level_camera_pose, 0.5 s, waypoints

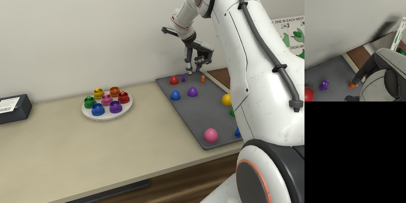R 190 429 930, -1 100 -1, 77 1 64, 17, tips 22 39 177, 22 94 178, 9 61 105, -14 57 94, -30 55 84. Base. Camera 521, -3 55 84, 100 6 0
R548607483499600499577501564017t500500500i500500500m500500500r500500500l500500500 B500500500

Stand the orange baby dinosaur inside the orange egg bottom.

R561611487500600500586500551017i500499500r500500499l500500499
